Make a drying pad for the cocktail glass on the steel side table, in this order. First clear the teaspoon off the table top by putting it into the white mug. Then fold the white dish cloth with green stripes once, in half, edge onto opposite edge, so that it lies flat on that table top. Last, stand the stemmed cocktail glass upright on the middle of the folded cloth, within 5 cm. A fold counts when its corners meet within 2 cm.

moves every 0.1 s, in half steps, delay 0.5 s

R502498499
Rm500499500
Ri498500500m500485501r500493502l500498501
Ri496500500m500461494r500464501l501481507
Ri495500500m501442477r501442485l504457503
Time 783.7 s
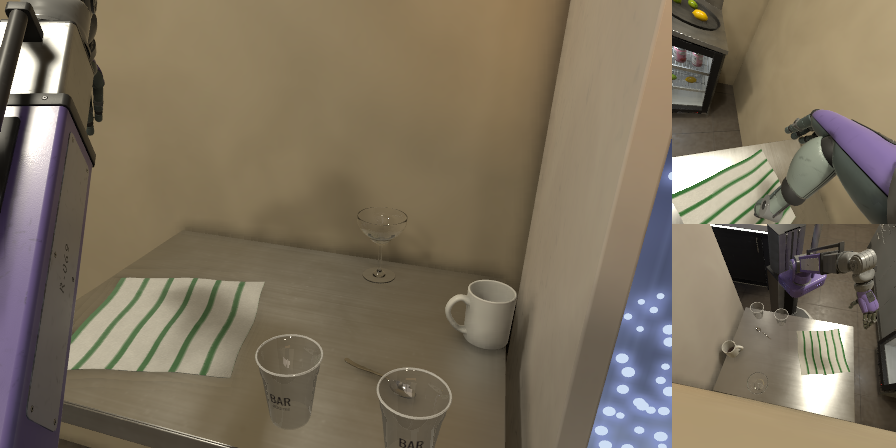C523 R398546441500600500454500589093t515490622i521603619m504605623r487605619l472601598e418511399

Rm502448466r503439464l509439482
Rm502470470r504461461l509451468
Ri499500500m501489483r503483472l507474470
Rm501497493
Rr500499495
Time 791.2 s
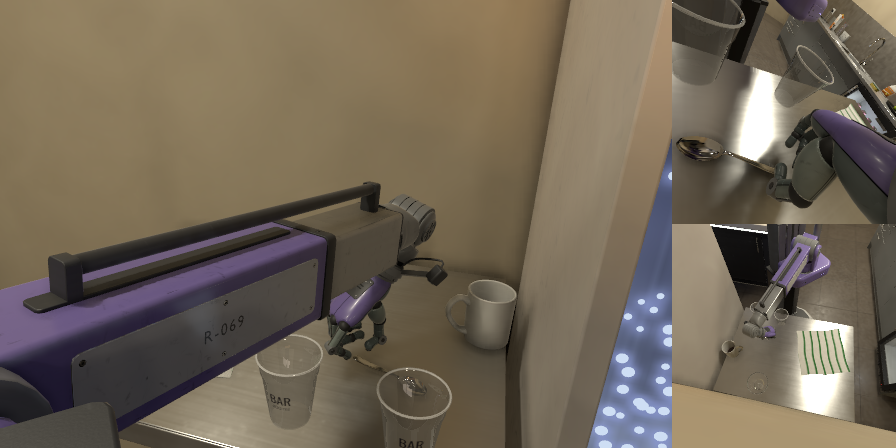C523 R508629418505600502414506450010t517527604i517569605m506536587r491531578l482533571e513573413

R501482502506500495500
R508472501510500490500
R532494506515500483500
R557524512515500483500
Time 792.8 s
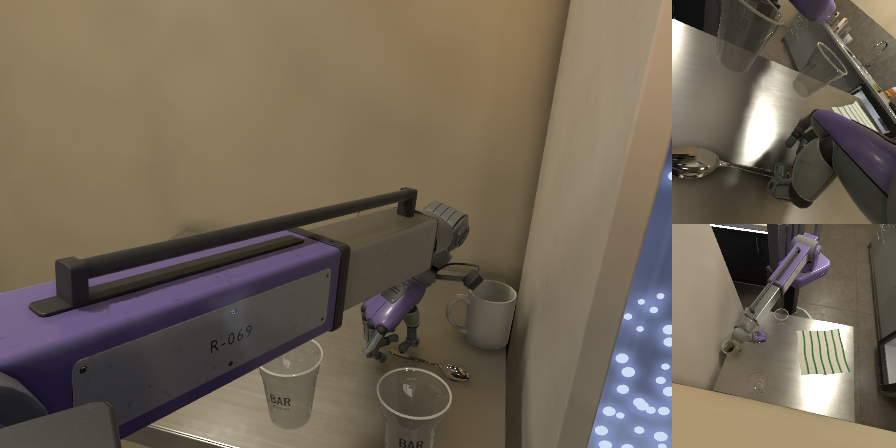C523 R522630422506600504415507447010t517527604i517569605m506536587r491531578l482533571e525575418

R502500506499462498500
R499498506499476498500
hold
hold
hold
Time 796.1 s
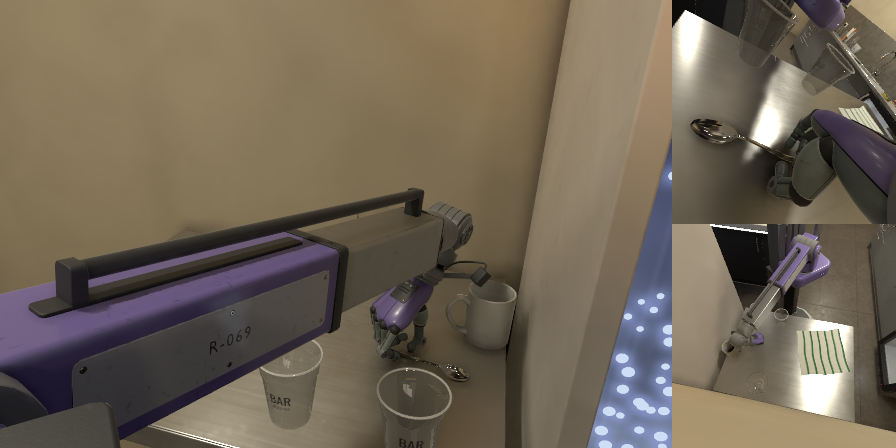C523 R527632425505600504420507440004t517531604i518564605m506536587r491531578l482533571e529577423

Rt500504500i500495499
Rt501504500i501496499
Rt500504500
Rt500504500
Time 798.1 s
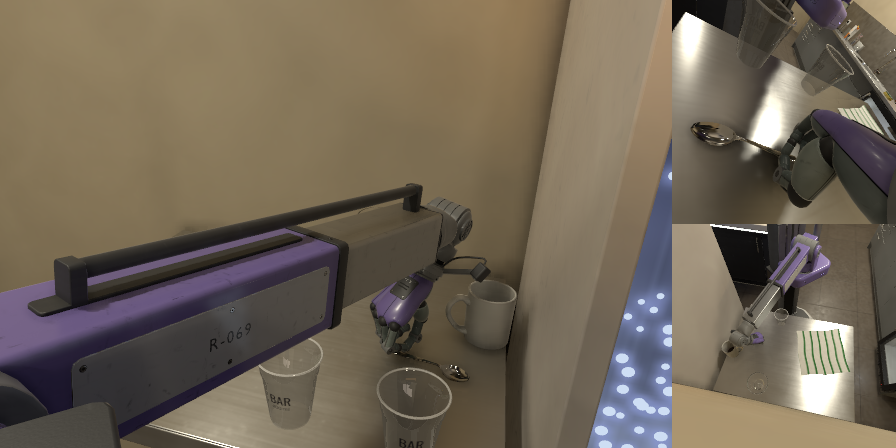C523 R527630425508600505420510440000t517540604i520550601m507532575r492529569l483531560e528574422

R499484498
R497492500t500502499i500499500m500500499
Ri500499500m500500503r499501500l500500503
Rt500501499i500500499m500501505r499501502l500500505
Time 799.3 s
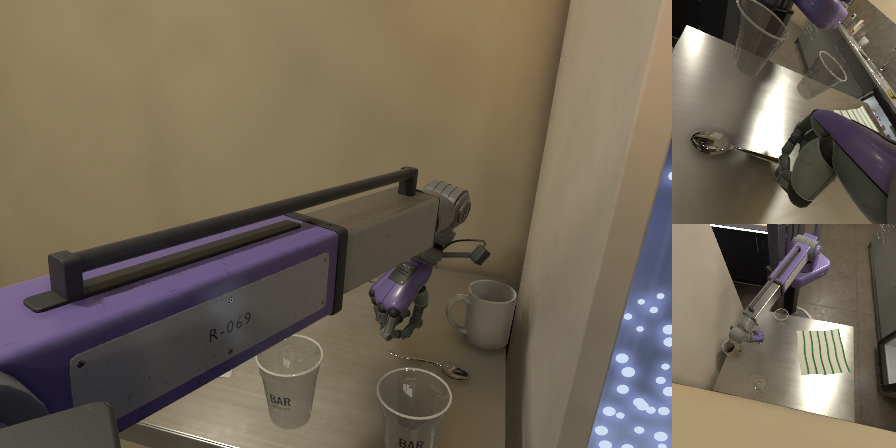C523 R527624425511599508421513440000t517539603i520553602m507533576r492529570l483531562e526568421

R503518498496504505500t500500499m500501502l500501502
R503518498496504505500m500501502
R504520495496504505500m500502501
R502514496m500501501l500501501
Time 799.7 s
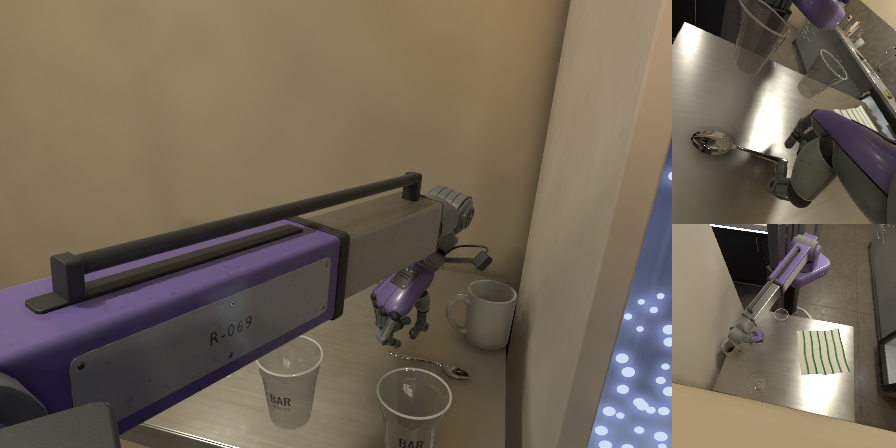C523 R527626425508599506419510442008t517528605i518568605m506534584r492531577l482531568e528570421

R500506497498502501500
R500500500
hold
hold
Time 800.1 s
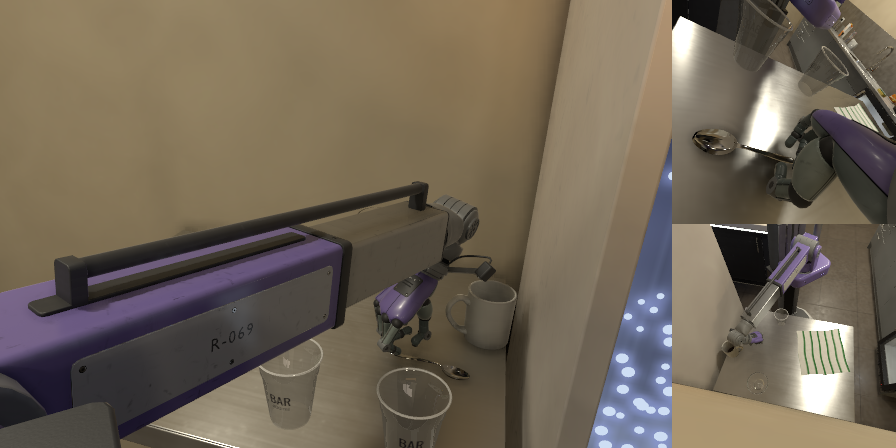C523 R528630424505600504418506444009t517528604i518568605m507536586r492531578l482532570e531575422

hold
R497502500
R497506500
R497510500
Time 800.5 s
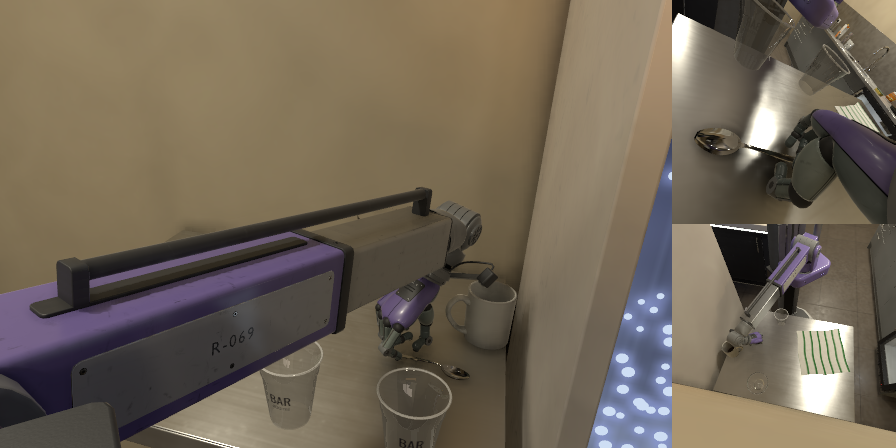C523 R528631424505600503417505444009t517528604i518568605m506536587r492531578l482532570e531576422

R499510498
R500510500501500502500
R500498500500500500500
Ri499500502
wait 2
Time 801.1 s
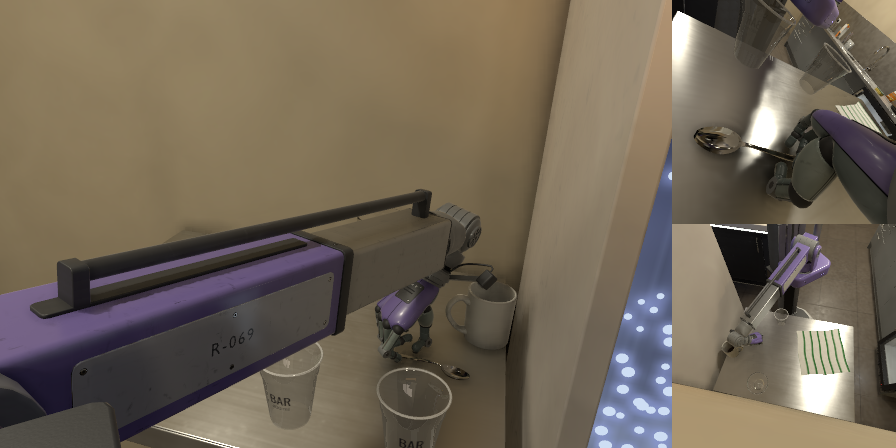C523 R528632424505600503417505444009t517528604i518568605m506536587r492531578l482532570e531577422

hold
hold
Rt500502500i500498500
Rt500505500i501496499
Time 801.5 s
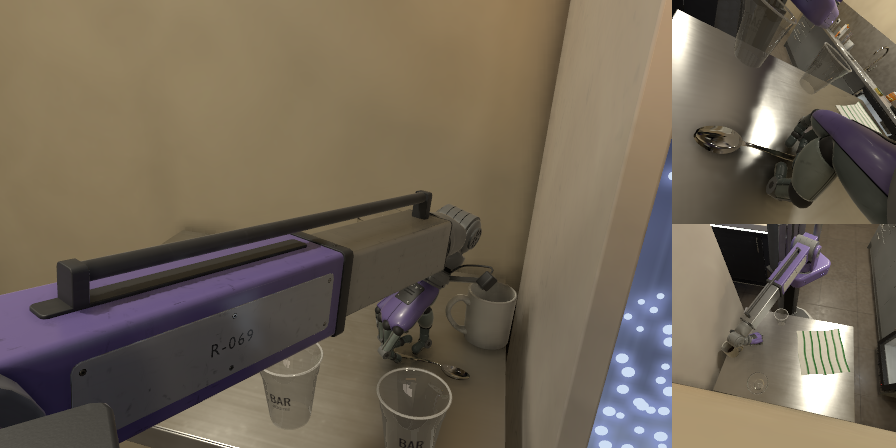C523 R528632424504600503417505444009t517528604i517568605m506536587r492531578l482532570e531577422

hold
Rt500502499i500497499m500500499
Rt501508496i501492496m500499496r500499497l501500497
Rt502514493i503486492m500498496r500499496l502499496
Rt500498501i500501501m500501502r499500500l500500501
R499500498t499494503m500501503
Rt499492504r500501502l500501502
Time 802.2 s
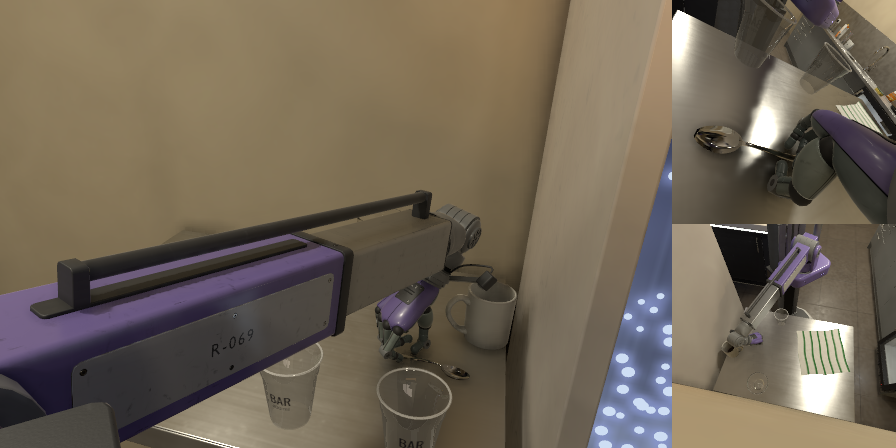C523 R528632424504600503417505444003t517532604i518564605m506536587r492531578l482532570e531577422

R499502498l500501502
hold
R500502500
R500502500i499501501
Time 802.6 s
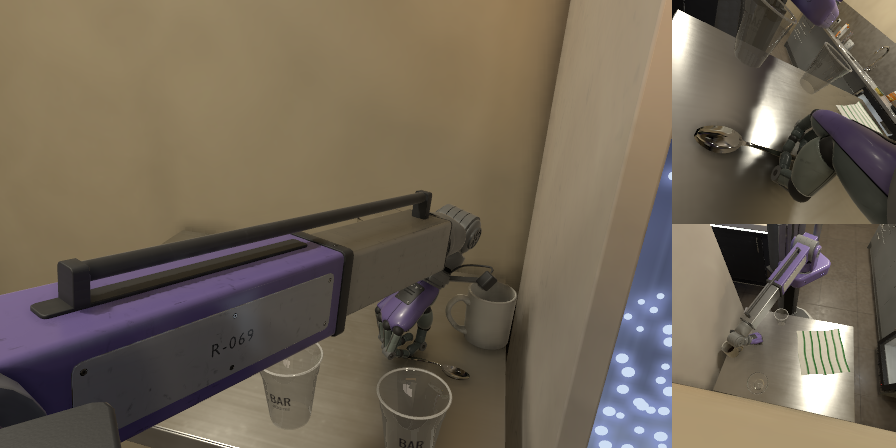C523 R528632424504600503417505444000t518538601i520557602m507535585r491530576l482531568e531577422

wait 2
Rt500502500i500499500
Rt500505500i501496500
hold
Ri501496500
Rt500502500i500496500
Rt500501500i500496499
Rt500499499i500499499l501500500
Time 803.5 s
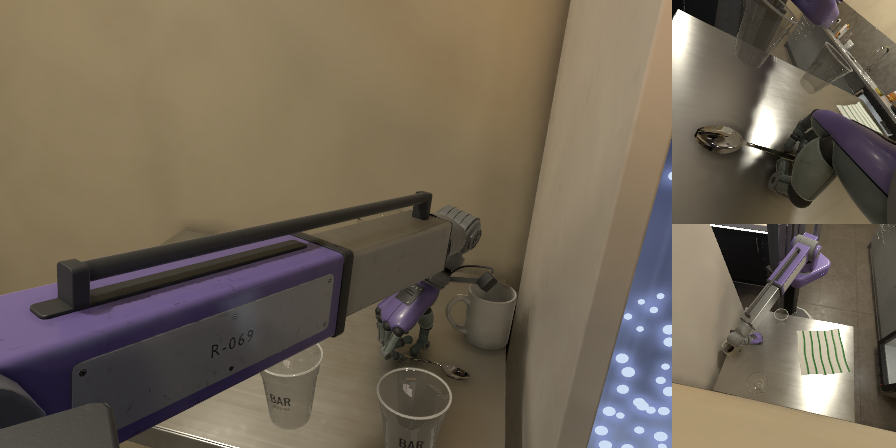C523 R528633424504600503417505444000t518534604i518562604m507536586r492531578l481532571e532577422

R498502501t500501498i500498499m500499496r500499496l501499497
Rm500498496l502499496
Rt501504499i501497499m500498496r500499496
R499500498m500498496r500499496l502499496
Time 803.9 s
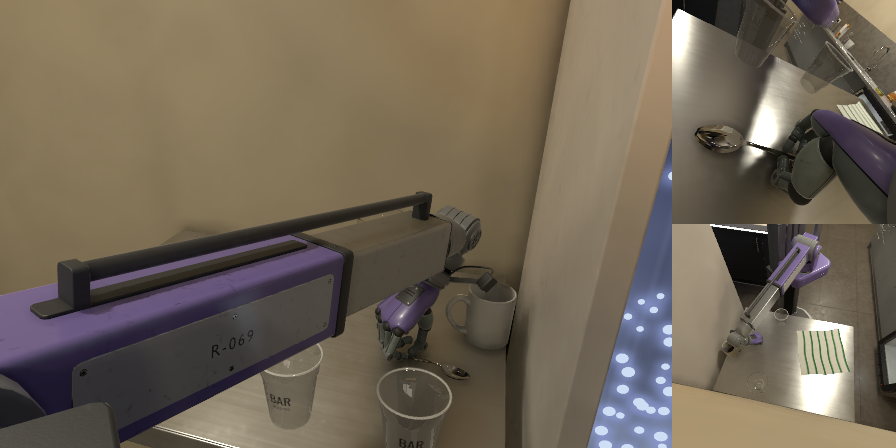C523 R528633424504600503417505444000t517538604i519556603m507536586r492531578l481532571e532578422

Rm500498496r500499496l501499496
Ri500497499m500499496r500499496
Rm500499496r500499496l501500498
hold
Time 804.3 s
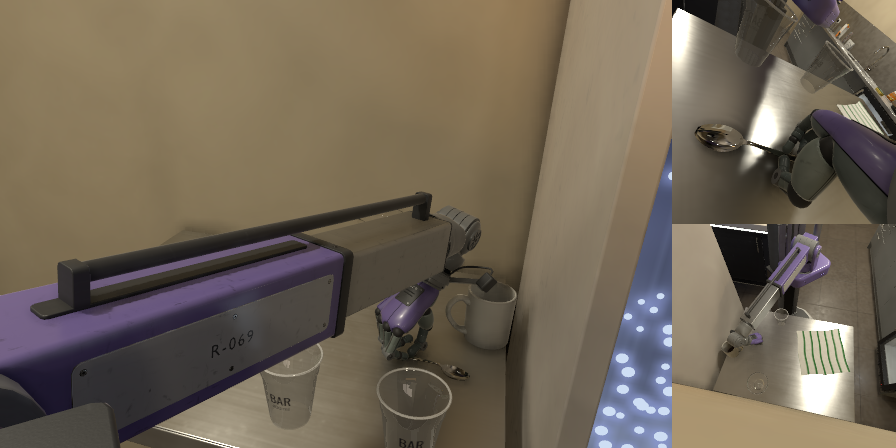C523 R528633424505600503417505444000t517538603i519556603m507534583r492530575l483531567e532578422

Rm500500497r500500496l501501498
hold
hold
hold
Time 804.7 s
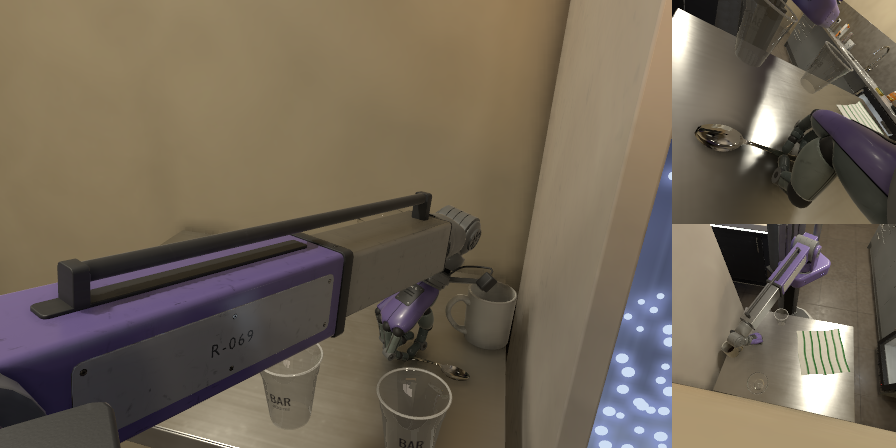C523 R528633424505600503417505444000t517538603i519556603m507533577r492529571l483530562e531578422

R499498498
R499494498
R499492498502500499500
R497490500t501504499i501496498r499500498
R497486500502500499500
R498484501502500499500
R500482500503500498500
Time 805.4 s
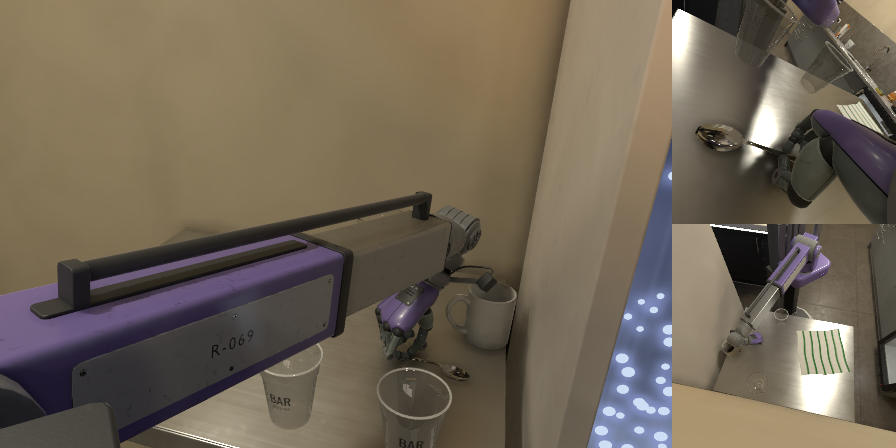C523 R528633424505600503417505444000t518538603i519555603m507533575r492529568l483531560e531577422

R499480498502500496500
R498476497502500496500
R499474498502500496500
R499474498
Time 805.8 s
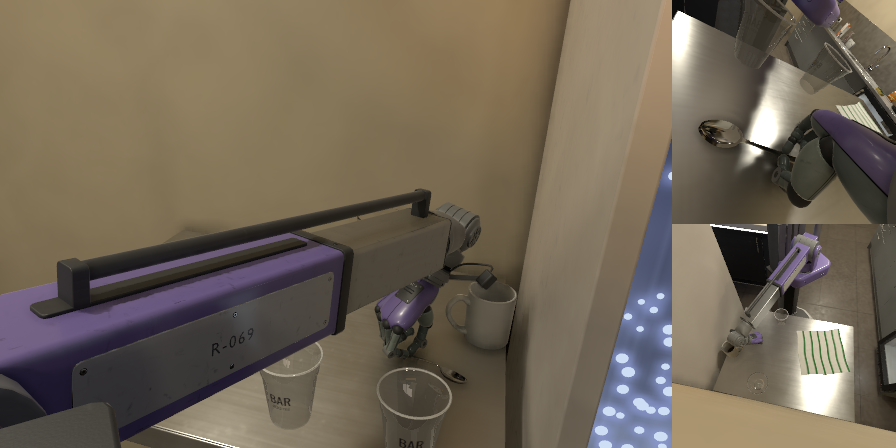C523 R528631424505600504417506444000t518539604i520555603m507533575r492529568l483531560e531575422

R499480498
hold
hold
hold
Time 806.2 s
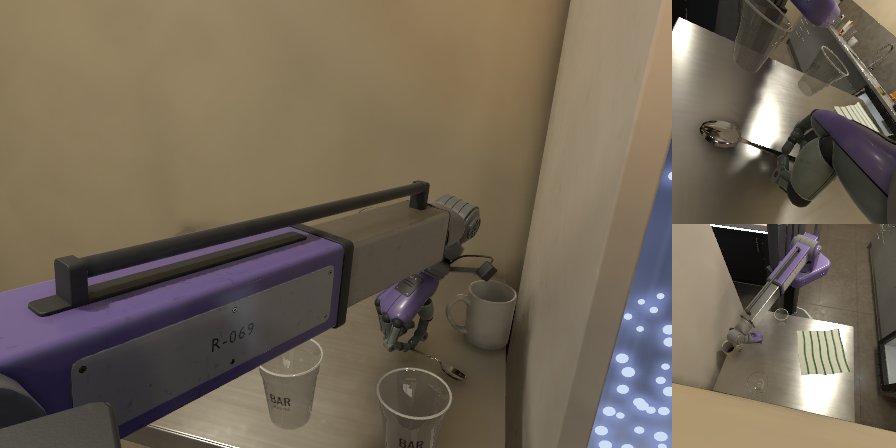C523 R528627424507600505417509444000t518539604i520554603m507533575r492529568l483531560e530571421

R498486501504500495500
R500472500508502491500
R503462500513508487500
R508464501516516488500
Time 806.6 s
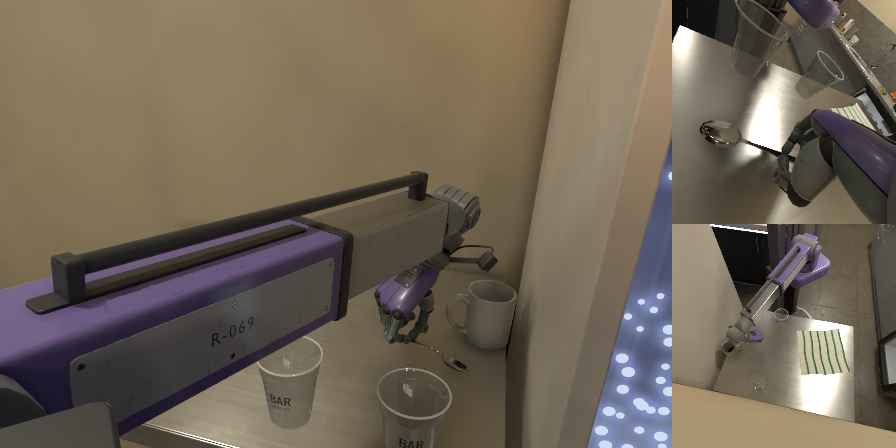C523 R528624424508600506417510445000t518539604i520554603m507533575r492529568l483531560e530569420

R514466502519524488500
R518470504523528490500t500505497r500500498
R519470505525530491500
R522472506525532491500
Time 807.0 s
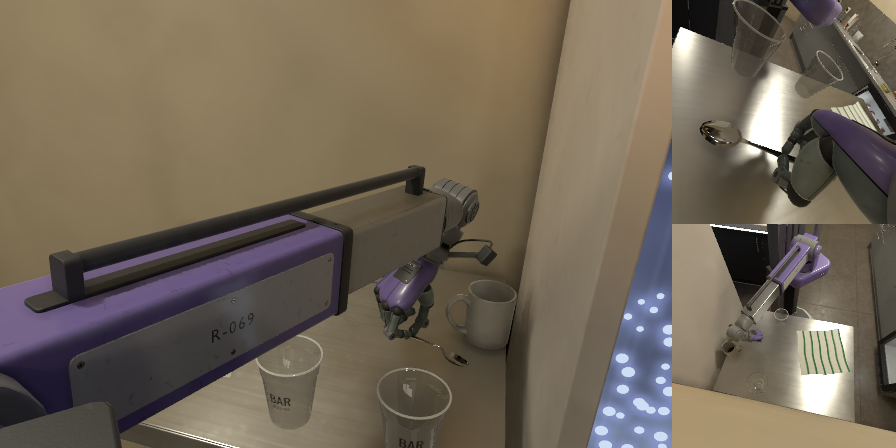C523 R529620424514598511416518448000t518539604i520554603m507533575r492529568l483531560e528565418

R522472506524532489500
R522472506526534488500
R522472506527534489500
R520472507527534489500
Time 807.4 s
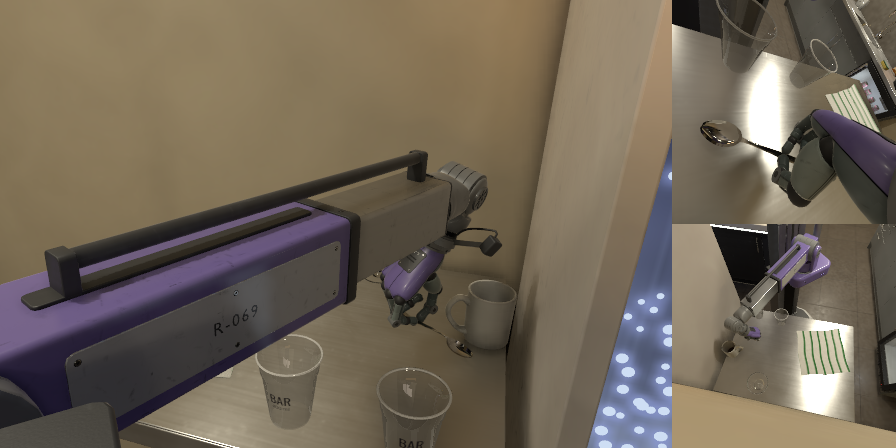C523 R532615426522595520411528464000t518539604i520554603m507533575r492529568l483531560e528558410

R522472509527532489500
R520472507526532488500
R520472507526532488500
R520472507526532488500
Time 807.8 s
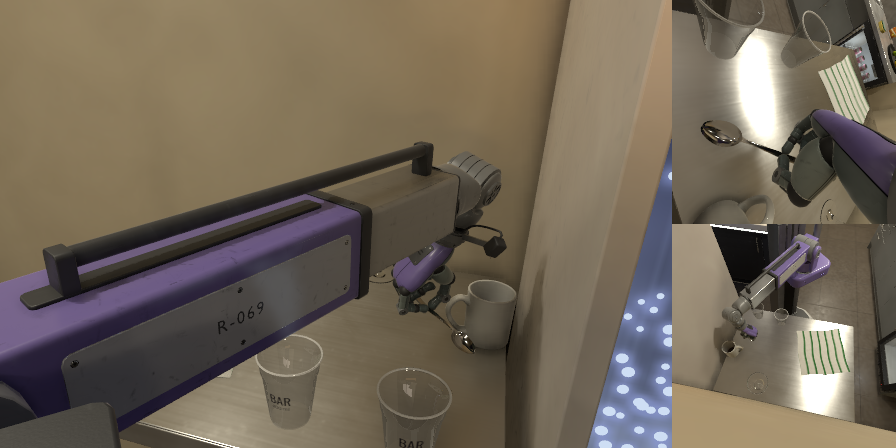C523 R537610427534590529408538490000t518539604i520554603m507533575r492529568l483531560e528553401

R522472509527532489500
R522472509527534489500
R522472509527534489500
R522472509526534488500
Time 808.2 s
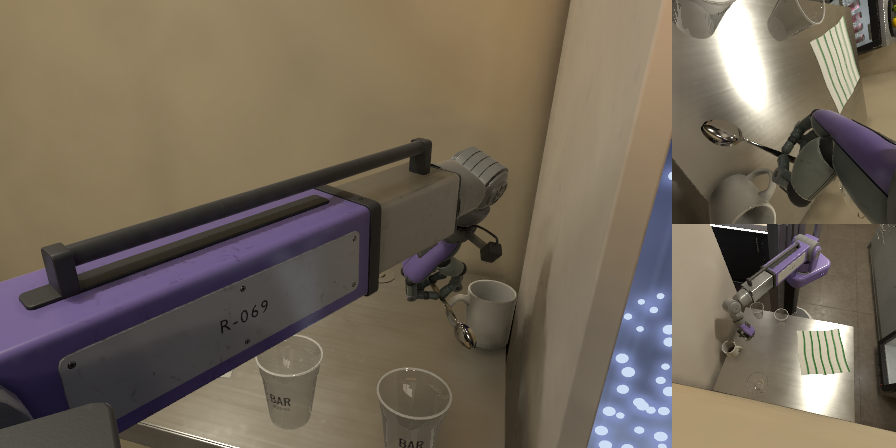C523 R542604429547581535412544516000t518539604i520554603m507533575r492529568l483531560e525550393

R520472510526532488500
R520474510526532488500
R520474510526532488500
R520474510526534488500
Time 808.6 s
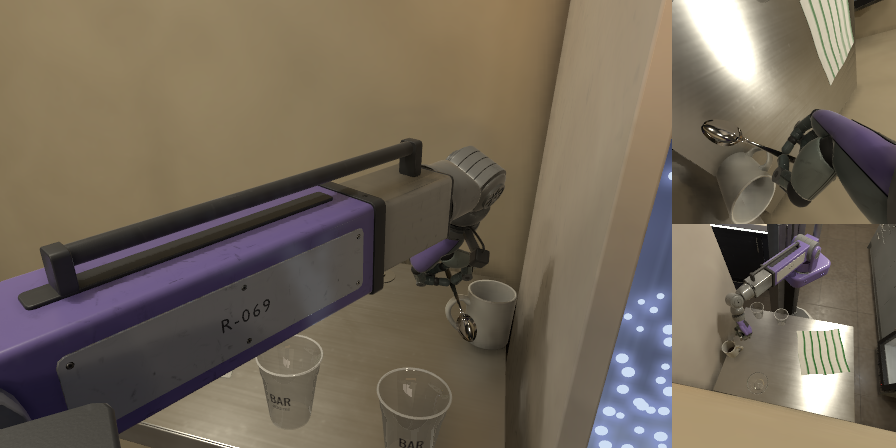C523 R547599431560572536421544543000t518539604i520554603m507533575r492529568l483531560e522549387

R520472510526534488500
R521472511526532488500
R521474511526532488500
R521474511526532488500
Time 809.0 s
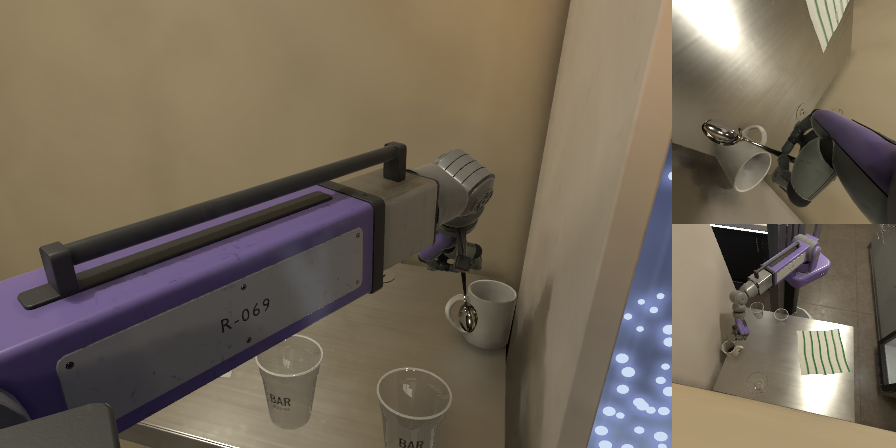C523 R552594433572561533436540565000t518539604i520554603m507533575r492529568l483531560e517550383

R521474511526534488500
R523472513525534486500
R521472514525534486500
R523472513525534486500
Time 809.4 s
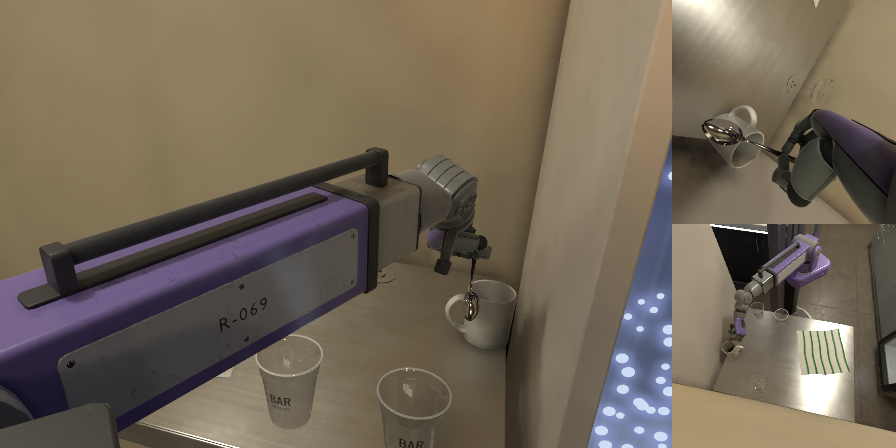C523 R557588435582551525455532583000t518539604i520554603m507533575r492529568l483531560e512551383

R523474513526534488500
R521474514526532488500
R521474514526532488500t501505496i500498499
R521474514524532489500
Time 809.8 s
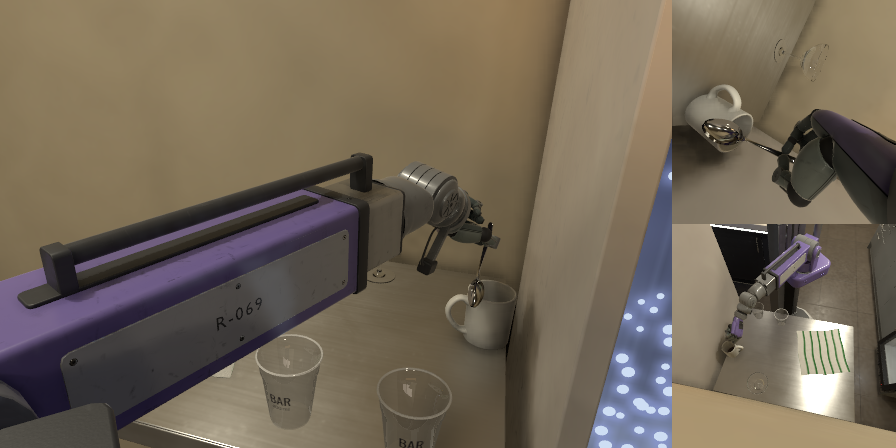C523 R562583436590542514476520595000t518539604i520554603m507533575r492529568l483531560e508553385

R523476513523532487500
R521482511521528489500
R515502509515520491500
R508522504508512494500
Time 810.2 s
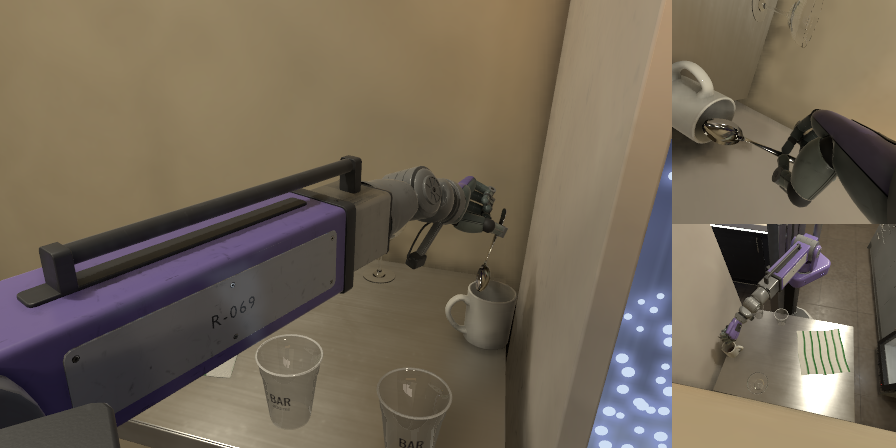C523 R566578438594534500498504600000t518539604i520554603m507533575r492529568l483531560e505556391

R501524502
R500512500
hold
hold
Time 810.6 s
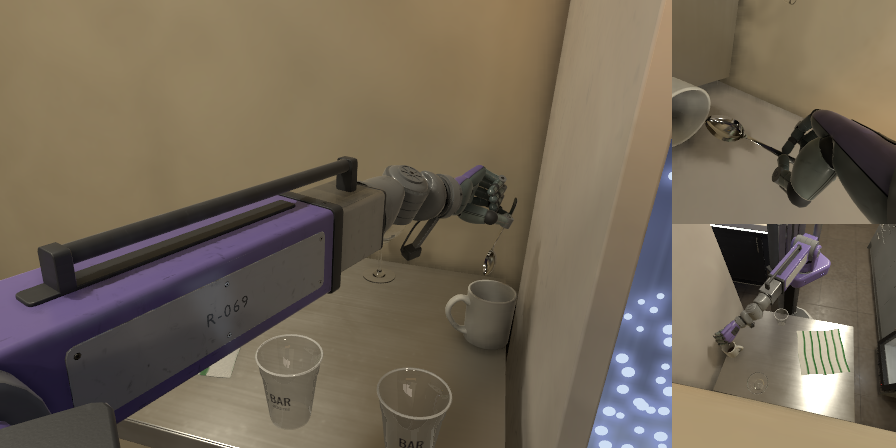C523 R570575440595529488516489598000t518539604i520555603m507533575r492529568l483531560e505559398

hold
R494520495502502499500
R490544490
R490566490
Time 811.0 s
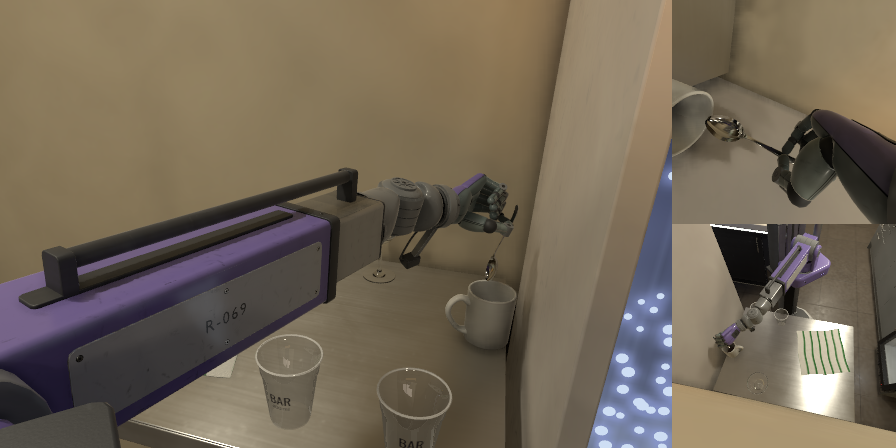C523 R571578440595528486518488598000t518539604i520555603m507533575r492529568l483531560e505562399

R495572494
R499576498
R500572500
R499562498
R499548498
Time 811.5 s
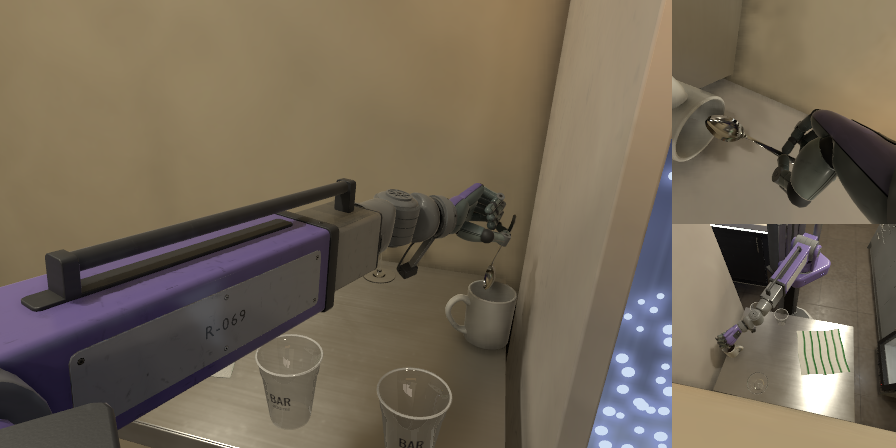C523 R570585439595527486518488597000t518539604i520555603m507533575r492529568l483531560e503568398

R499526498
hold
R497500500501500502500
hold
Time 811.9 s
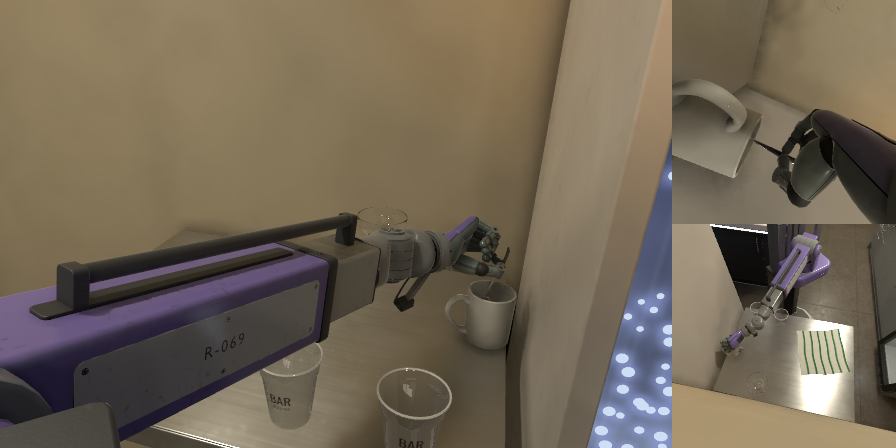C523 R570599439595527486518488597000t518539604i520555603m507533575r492529568l483531560e504580399

hold
Rt500503498i500499500r500500499l500500501
Rt499500500i500499500r500500501l499500500
Rt500499500i500501500r499500500l501500500
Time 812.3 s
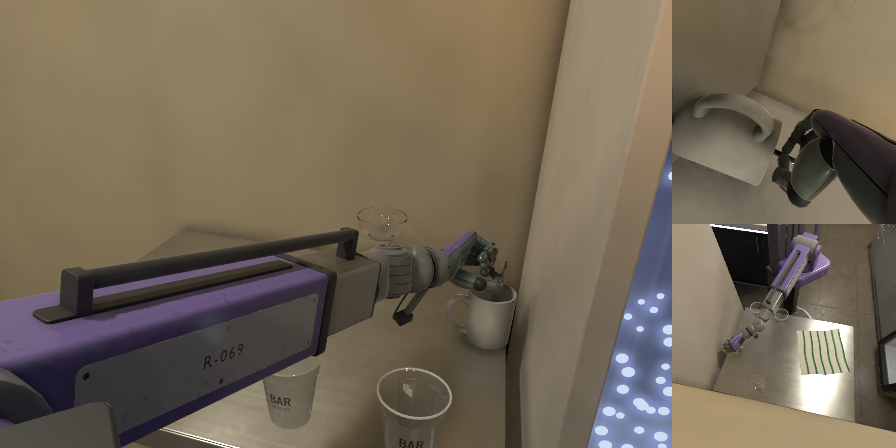C523 R570602439595528486518487597000t518539604i520555603m507533575r492529568l483531560e504583399

Rr500500499l501500500
Rt501499500i500502500r500500499l501500500
Rt501498501
Rt500495500i499506501m500500505r500500503l500500502
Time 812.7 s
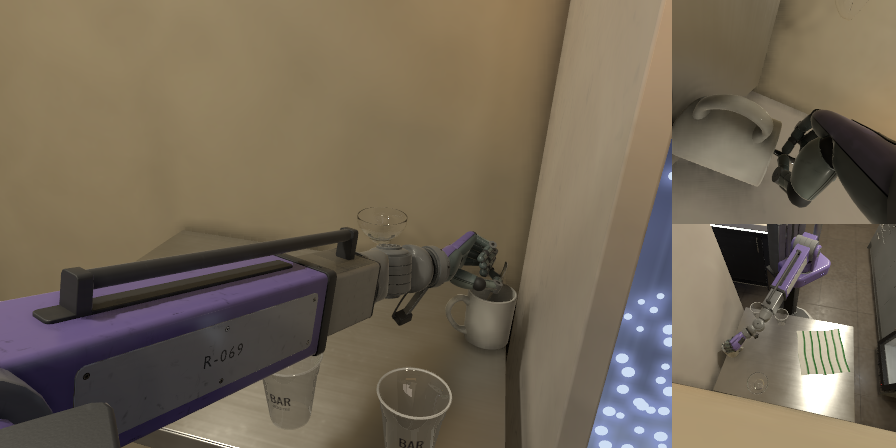C523 R570603439595528486518487597000t518539604i519555603m507533575r492529568l483531560e504582399

Rt499492501i498509502m500500506l500499506
Rt499492500i498509502m500500506l499501509
Rt499496500m500501503r499501503
Rm500501503r499501503
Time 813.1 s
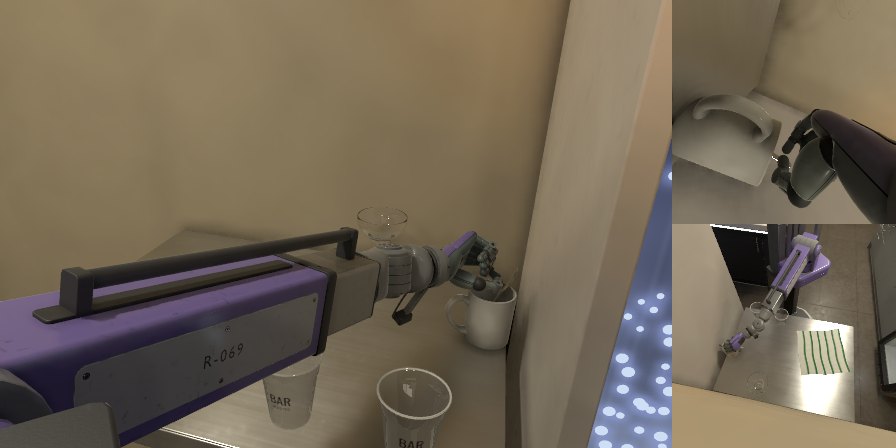C523 R570602439595528486519487597000t518537604i519556603m507533575r492529568l483531560e504582399

Rm500501503r499501503
Rm500501503r500501503l501501502
Rr500501503l501501502
Rm499501502
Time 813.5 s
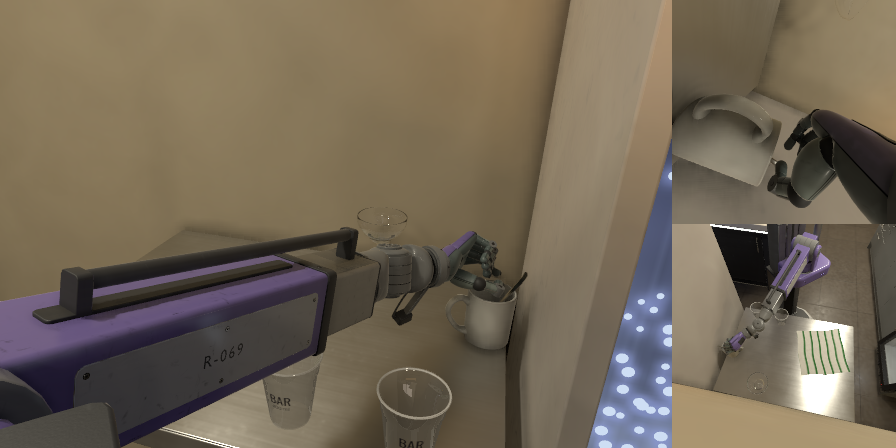C523 R570602439595528486519487597005t517529605i518566605m507533582r492530573l481531567e504582399

Rm499501502
Rm500502501l501500501
R499494498m500502501
R493476500
R484454502
R475434504
R472424504499498498500
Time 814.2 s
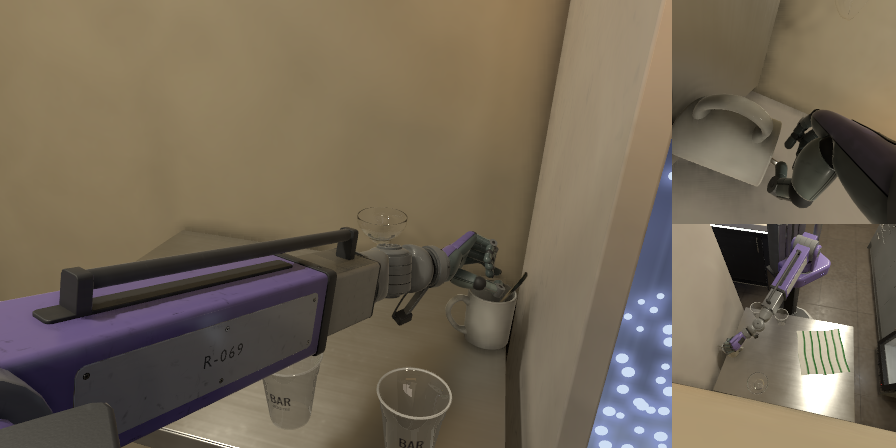C523 R570602439595528486519487597006t517529604i518567605m506535586r491531578l481532570e504582399

R474424502
R478434501
R486460501500500500500
R493482500
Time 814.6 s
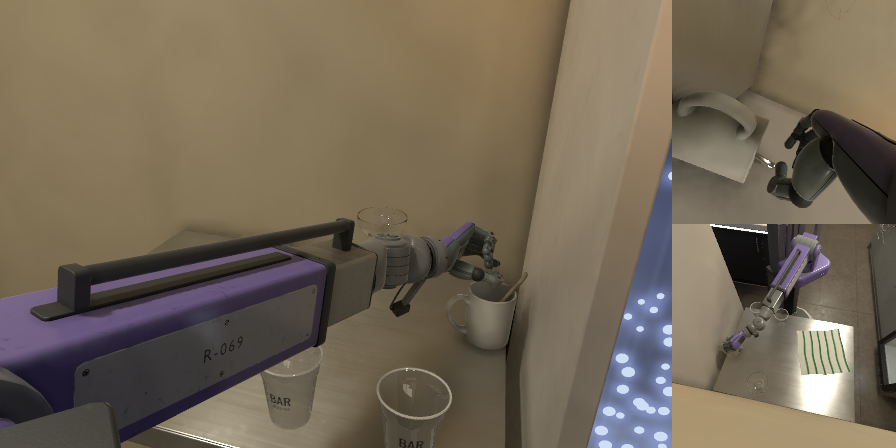C523 R567596439595528486518487597007t517529604i518567605m506536586r491531578l482532571e502577399

hold
R500498500
hold
Rt501499501i500501502
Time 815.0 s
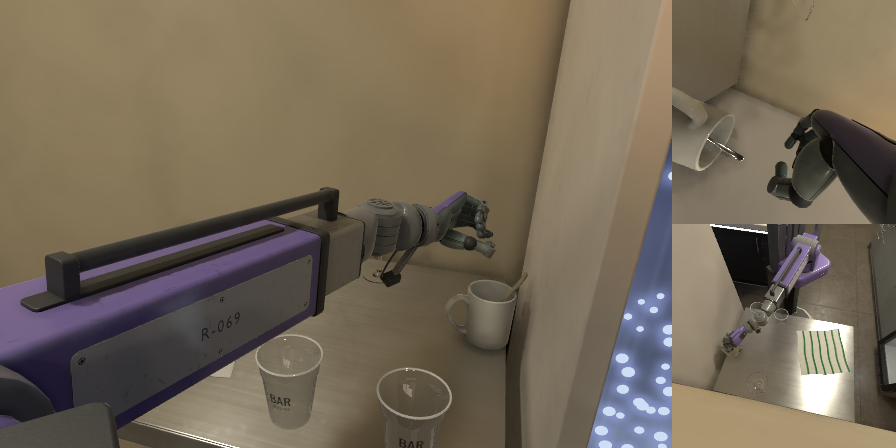C523 R563584440595528486518488598007t517529604i518567605m506536586r491531578l482532571e498567398

Rt501494506i498509509
Rt501481515i498522514
Rt500471516i498530511
Rt497468511i500525505
Rt498478504
Ri501507498
